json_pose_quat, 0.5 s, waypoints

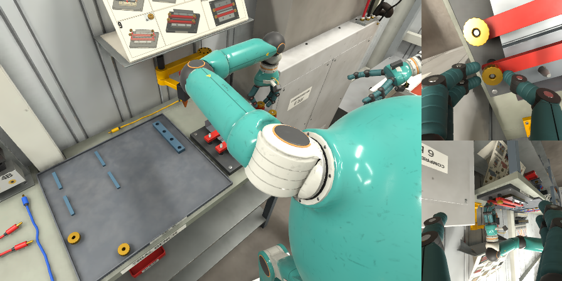R 398 -284 152, 26 79 -56, -95 31 0, 126, tips 0 -75 146, 12 74 147, -12 74 147. L 511 29 72, 0 1 -100, -2 100 1, 31, tips 0 24 146, 12 -24 146, -12 -23 147. Base. Camera -146 431 683, 64 -20 -74, -29 -96 0
{"right": {"position": [0.398, -0.284, 0.152], "rotation": [0.382, -0.517, 0.714, 0.276], "gripper": 0.126, "thumb": [0.000, -0.075, 0.146], "index": [0.012, 0.074, 0.147], "middle": [-0.012, 0.074, 0.147]}, "left": {"position": [0.511, 0.029, 0.072], "rotation": [0.001, -0.008, 1.000, 0.003], "gripper": 0.031, "thumb": [0.000, 0.024, 0.146], "index": [0.012, -0.024, 0.146], "middle": [-0.012, -0.023, 0.147]}, "base": [0.000, 0.000, 0.000]}

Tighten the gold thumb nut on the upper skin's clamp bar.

{"right": {"position": [0.398, -0.284, 0.151], "rotation": [0.381, -0.517, 0.715, 0.277]}, "left": {"position": [0.511, 0.028, 0.074], "gripper": 0.023, "thumb": [0.000, 0.024, 0.145], "index": [0.012, -0.017, 0.147], "middle": [-0.012, -0.014, 0.147]}}
